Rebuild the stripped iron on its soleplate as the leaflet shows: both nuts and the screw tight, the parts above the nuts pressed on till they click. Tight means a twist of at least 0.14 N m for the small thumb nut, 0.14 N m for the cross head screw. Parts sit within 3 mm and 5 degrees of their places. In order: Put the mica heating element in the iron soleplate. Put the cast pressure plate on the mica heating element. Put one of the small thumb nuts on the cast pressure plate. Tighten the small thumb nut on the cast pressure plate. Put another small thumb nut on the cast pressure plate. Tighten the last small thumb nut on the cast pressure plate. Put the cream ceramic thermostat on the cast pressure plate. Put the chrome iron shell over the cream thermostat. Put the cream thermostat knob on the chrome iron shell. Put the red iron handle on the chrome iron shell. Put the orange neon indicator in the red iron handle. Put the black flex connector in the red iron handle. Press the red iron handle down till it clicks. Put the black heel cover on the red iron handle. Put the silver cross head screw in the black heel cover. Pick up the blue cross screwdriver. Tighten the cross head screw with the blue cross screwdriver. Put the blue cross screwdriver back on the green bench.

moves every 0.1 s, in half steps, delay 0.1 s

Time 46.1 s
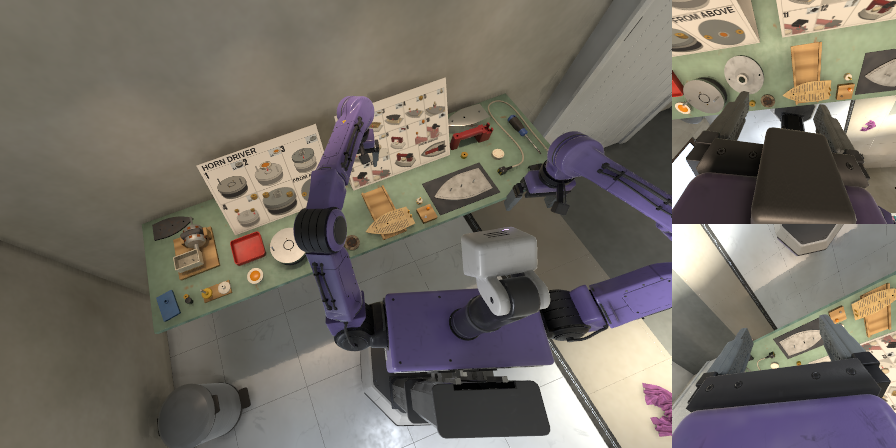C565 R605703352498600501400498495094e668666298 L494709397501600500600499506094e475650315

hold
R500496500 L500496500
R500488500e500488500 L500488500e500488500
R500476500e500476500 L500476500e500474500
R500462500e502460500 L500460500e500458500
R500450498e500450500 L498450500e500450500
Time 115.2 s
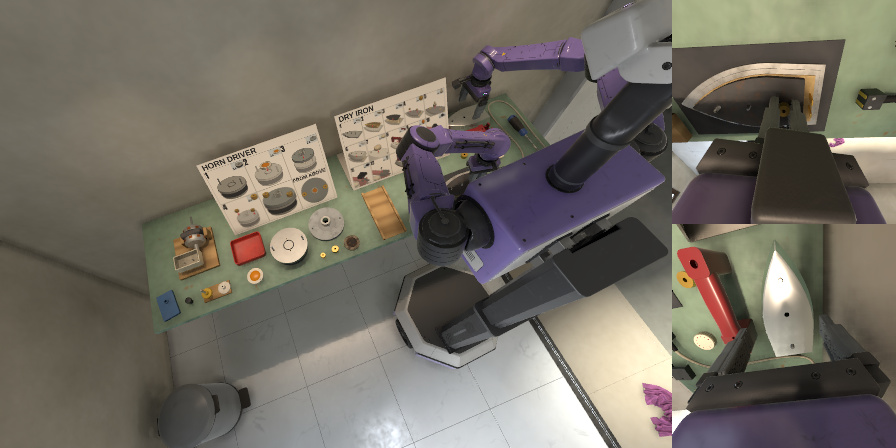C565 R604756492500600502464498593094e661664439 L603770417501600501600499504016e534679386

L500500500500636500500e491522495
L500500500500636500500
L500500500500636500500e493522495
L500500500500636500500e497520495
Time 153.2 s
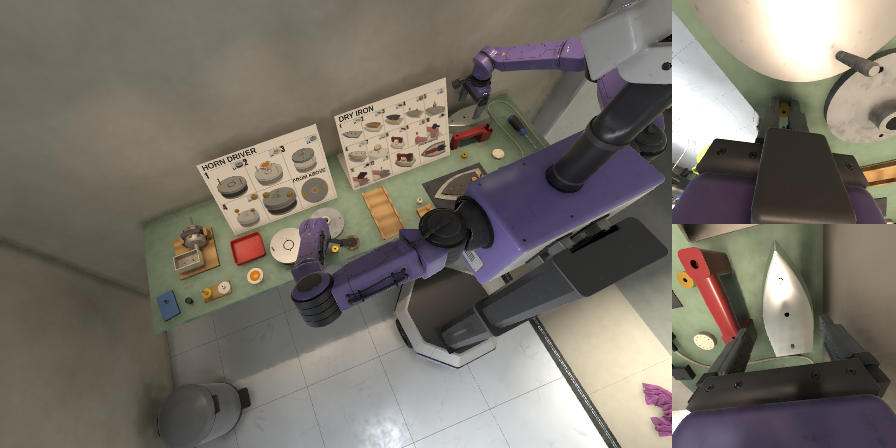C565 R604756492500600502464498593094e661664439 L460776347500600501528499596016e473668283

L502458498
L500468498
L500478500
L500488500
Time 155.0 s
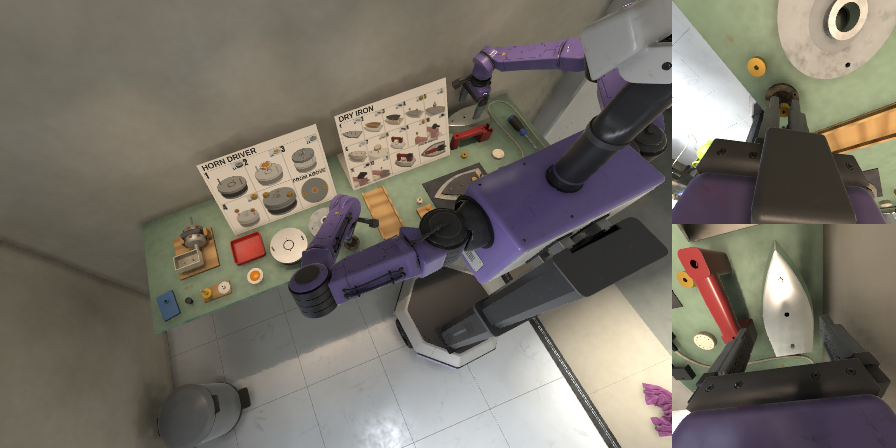C565 R604756492500600502464498593094e661664439 L486765361499600500533500594016e471668288

L626492562500506498500e479520612
L626494564500508500500e485522625
L626494562502508500500e496524631
L626492564502508500500e507522639
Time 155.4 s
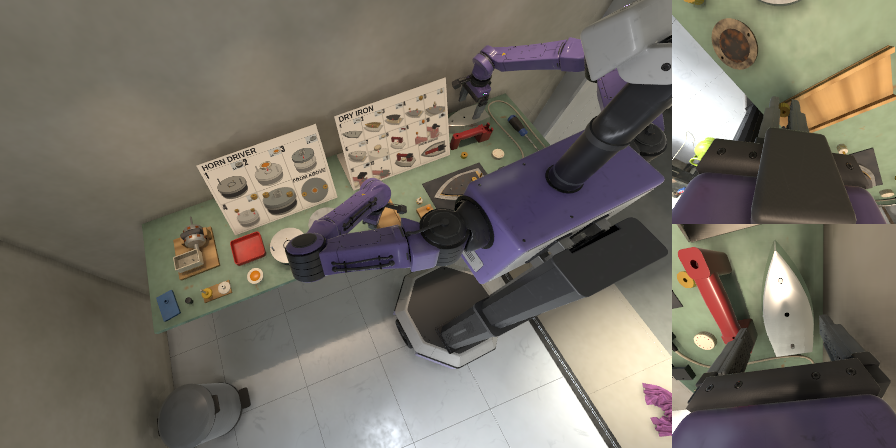C565 R604756492500600502464498593094e661664439 L509764372500600500537500593016e466672308

L626492564502506498500e523522643
L626492562500506498500e535520643
L626494562500506498500e549520641
L626494562500508498500e562520635
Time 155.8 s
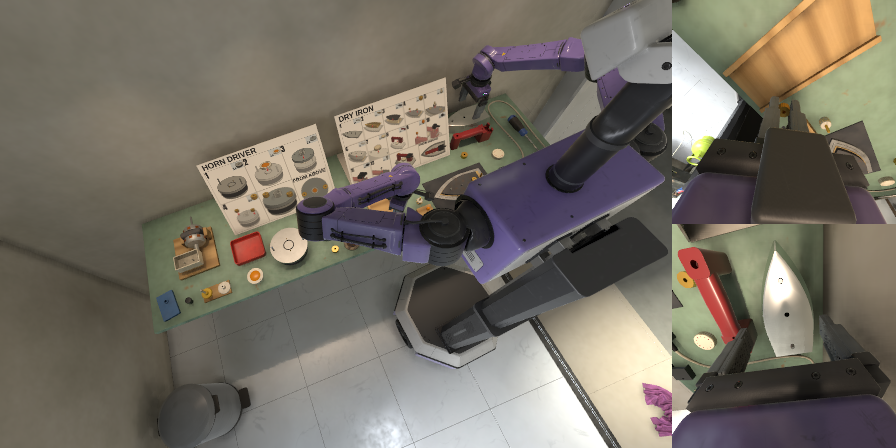C565 R604756492500600502464498593094e661664439 L531763384500600501541500591016e469675334

L626494562e574520627
L626494564500506498500e583520616
L626496564502506500500e593518607
L626496564502508498500e599516596
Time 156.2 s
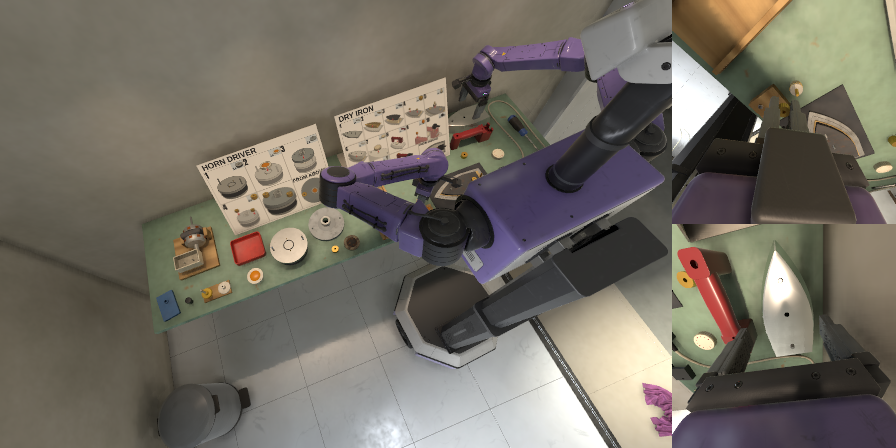C565 R604756492500600502464498593094e661664439 L553762395500600500544500590016e481679357

L620494561502508498500e601514582
L611496557500506498500e597514568
L586504544500506498500e580516547
L560516531e559520527
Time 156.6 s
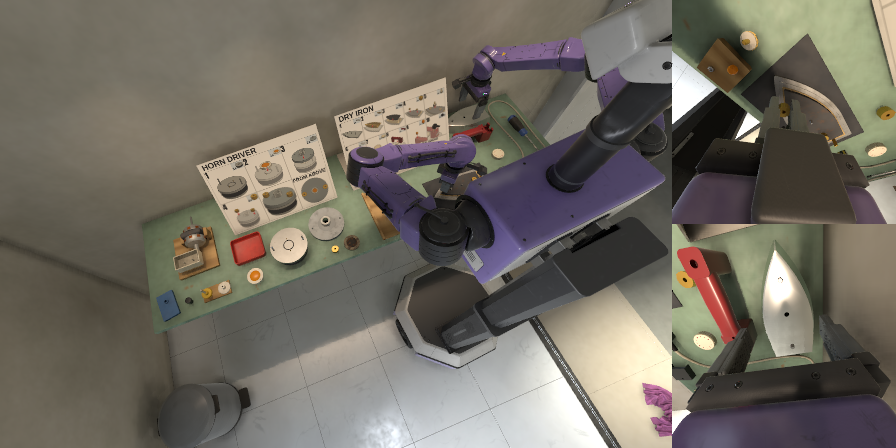C565 R604756492500600502464498593094e661664439 L574761406500600500548500588016e499681373

L530526517e533520511
L509530507e518520503
Le504512499
hold
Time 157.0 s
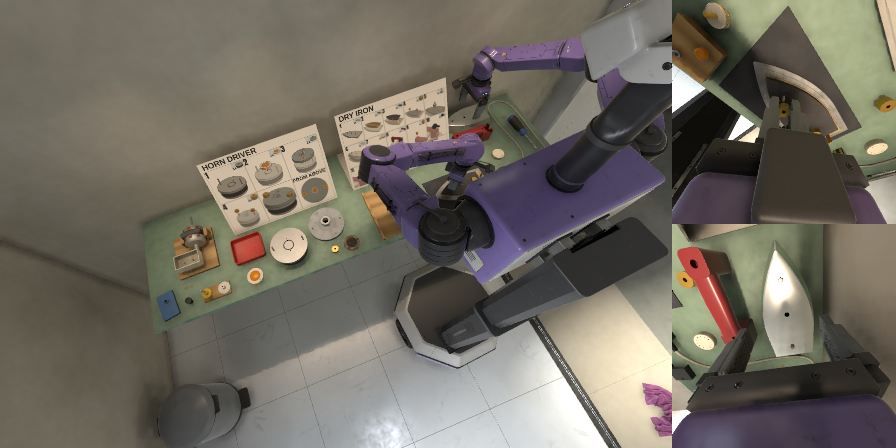C565 R604756492500600502464498593094e661664439 L580765409500600500549499587016e507685377

L498502502
hold
hold
hold
L498510498
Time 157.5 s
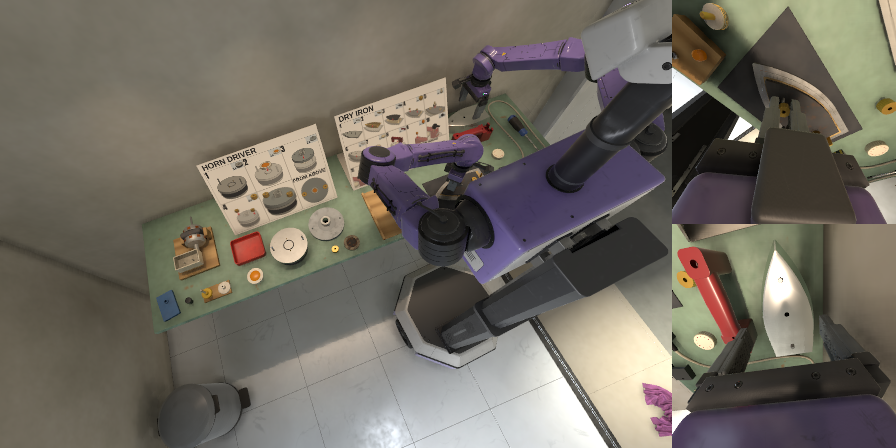C565 R604756492500600502464498593094e661664439 L580766409501600501549499587016e507686377

L498520498
L501520496
L500510498
hold
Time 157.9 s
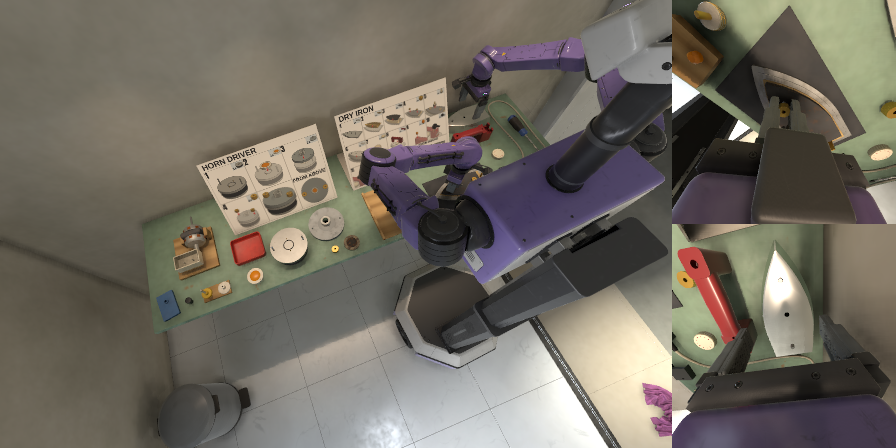C565 R604756492500600502464498593094e661664439 L580769409501600501549499587016e507687377

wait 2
L500504500
L500508500500508502500
L500508498500548502500e503512496
L500504498500594500500e501512496
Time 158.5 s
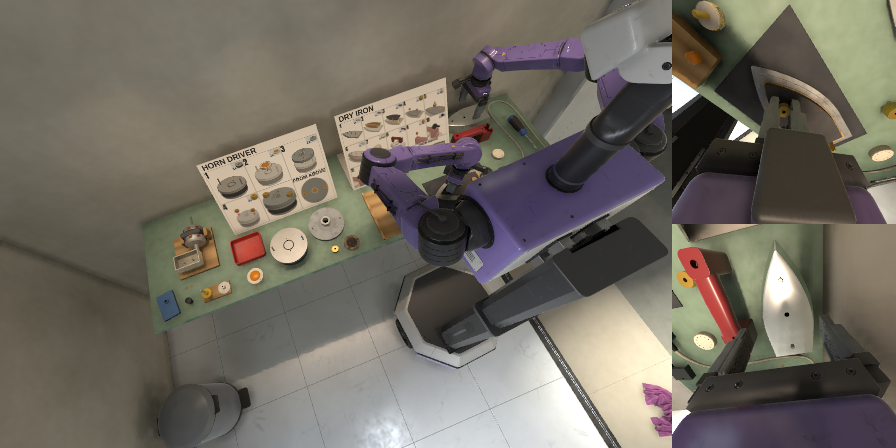C565 R604756492500600502464498593094e661664439 L580770409500600501550499587016e508687377

L498502498500628500500e497512493
L498500498500638500500
L498500498500640500500e500506498
L498500498500640500500e499508496
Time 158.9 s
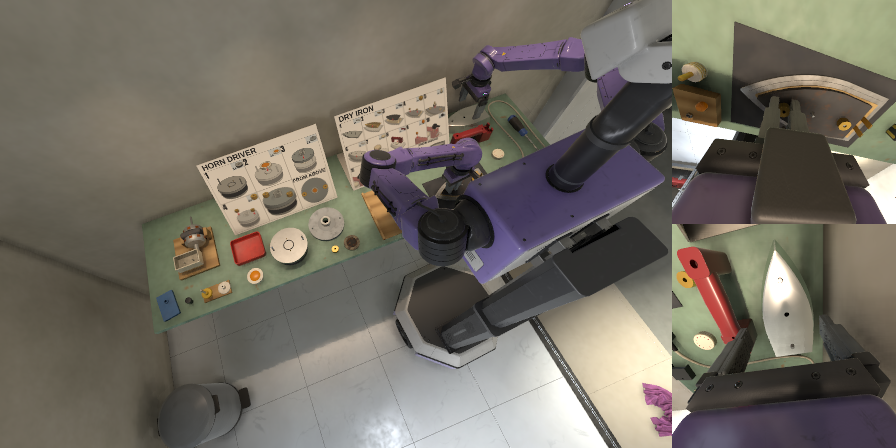C565 R604756492500600502464498593094e661664439 L580770409501600501593499537016e508689376

L498500498500640500500e497510495
L496500497500640500500e498504498
L496500497500640500500e498506498
L496500497500642502500e499506496
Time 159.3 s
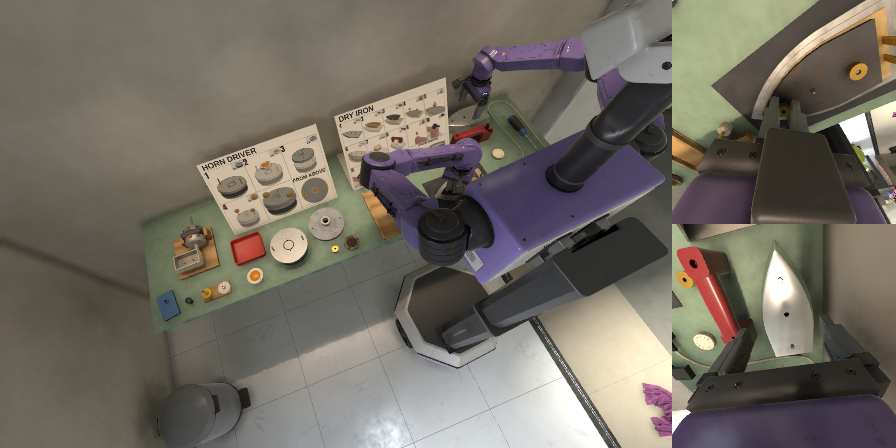C565 R604757492500600502464498593094e661664439 L581770409501600500589499454016e507690376

L496500497500642502500
L496500499500640502500e500504498
L496500499500640502500e498504498
L496500499500640502500e499508496
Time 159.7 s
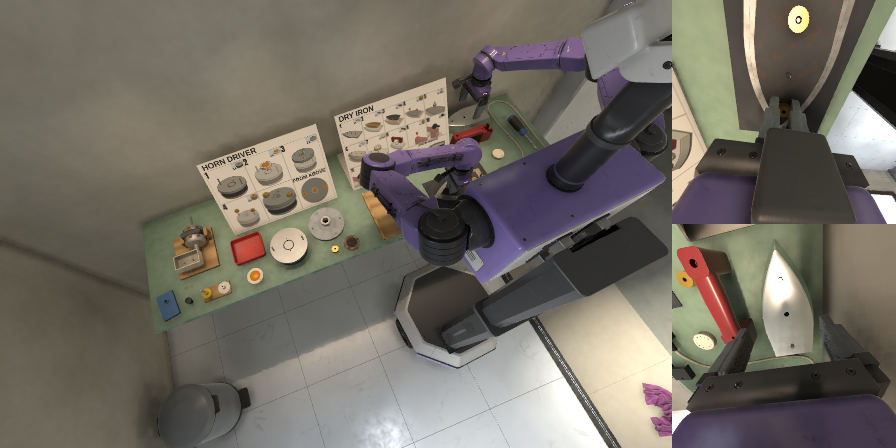C565 R605756492500600502464498593094e661664439 L581770408501600499522499402016e507690375

L496500499500640500500
L496500499500640500500e498504498
L496500501502640500500e498504498
L496500501502642500500e499508496
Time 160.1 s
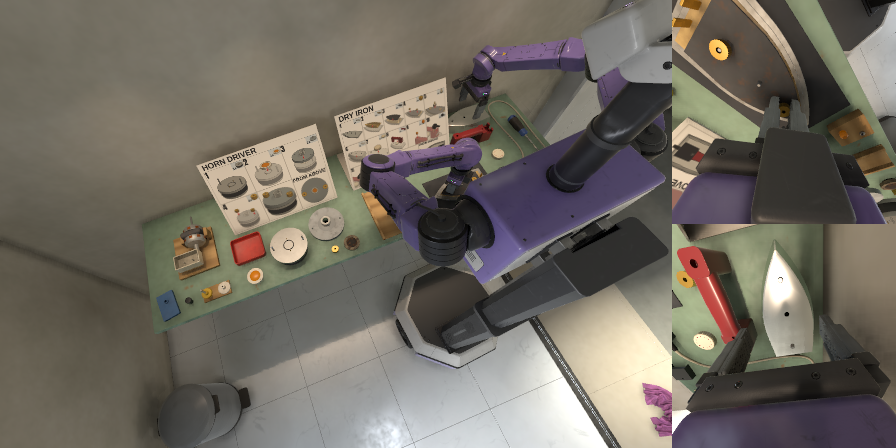C565 R605756492500600502464498593094e661664439 L581770407500600499450499414016e507691375

L498500502502642500500e500504498
L498500502502640500500e500504498
L498500502502640500500e500504498
L498500500500640500500e498504498
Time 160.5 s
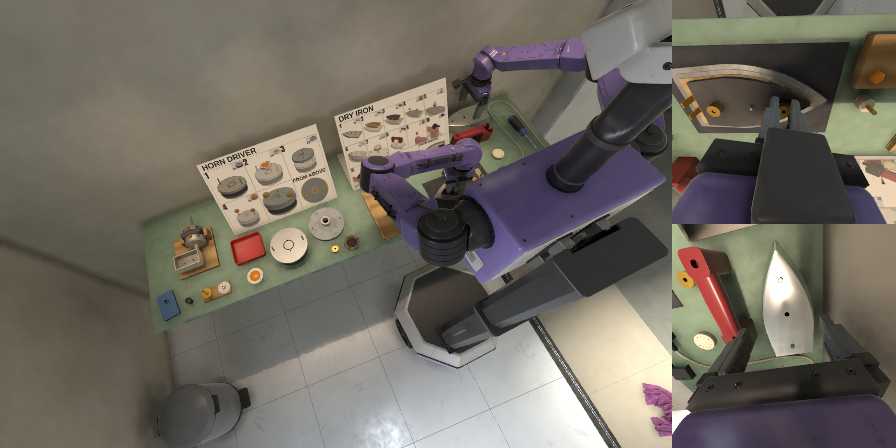C565 R604756492500600502464498593094e661664439 L580771407500600500401499483016e507692374

L498500500500640500500e498504498
L500500500500640500500e500504498
L500500500500640500500
L500500500500634500500e500504498
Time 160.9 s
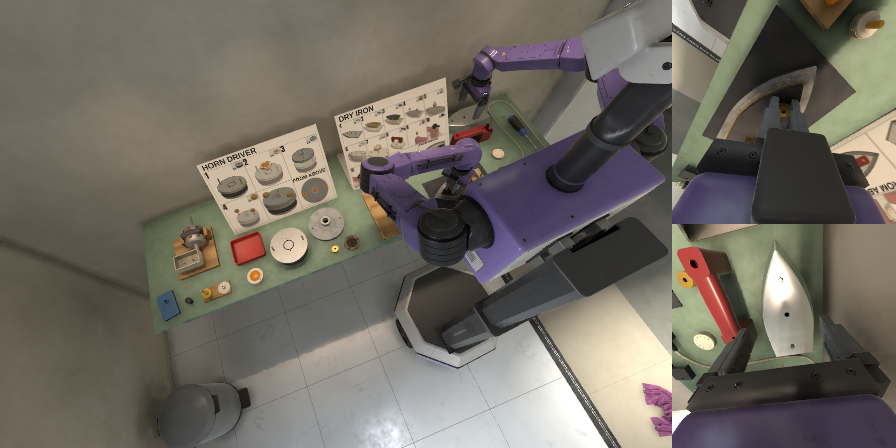C565 R604756492500600502464498593094e661664439 L580771408499600500423499564016e507693374

L500500500500592500500
L500500500500546500500
hold
hold
